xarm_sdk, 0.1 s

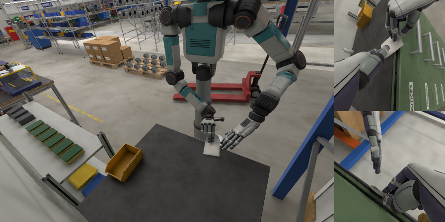R 334 187 995, 80 33 -50, 46 19 87, 0, tips 14 40 123, 23 51 120, 5 52 124, -8 28 65, -17 31 57. L 314 331 1023, 15 25 -96, -64 76 10, 26, tips 55 -104 74, 27 -140 92, 4 -150 96, -18 -142 93, -39 -121 80. Camera 873 361 1643, -61 -49 -62, -55 83 -12
right.set_servo_cartesian([334.1, 187.1, 995.2, 120.1, 0.0, 112.1])
right.set_gripper_position(0)
right.move_thumb(14.1, 39.7, 122.5)
right.move_index(23.1, 50.8, 120.0)
right.move_middle(5.2, 52.2, 124.3)
right.move_ring(-8.0, 28.3, 64.5)
right.move_little(-17.1, 30.9, 56.5)
left.set_servo_cartesian([313.5, 331.2, 1023.4, 173.9, 16.2, -141.7])
left.set_gripper_position(240)
left.move_thumb(55.5, -103.7, 74.1)
left.move_index(26.8, -140.1, 92.2)
left.move_middle(4.5, -149.8, 96.3)
left.move_ring(-17.5, -141.6, 92.8)
left.move_little(-39.4, -121.0, 80.3)

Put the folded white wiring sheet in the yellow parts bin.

right.set_servo_cartesian([334.7, 186.3, 997.9, 120.0, -0.1, 112.2])
right.move_thumb(17.8, 59.6, 113.6)
right.move_index(21.3, 43.4, 117.3)
right.move_middle(5.1, 39.1, 117.3)
right.move_ring(-8.2, 28.4, 63.7)
right.move_little(-16.6, 31.0, 57.4)
left.set_servo_cartesian([312.7, 334.2, 1025.0, 173.9, 16.2, -141.7])
left.set_gripper_position(236)
left.move_thumb(55.6, -103.7, 74.1)
left.move_index(26.6, -139.7, 92.6)
left.move_middle(4.5, -149.7, 97.4)
left.move_ring(-17.5, -141.2, 92.4)
left.move_little(-39.5, -121.2, 80.4)
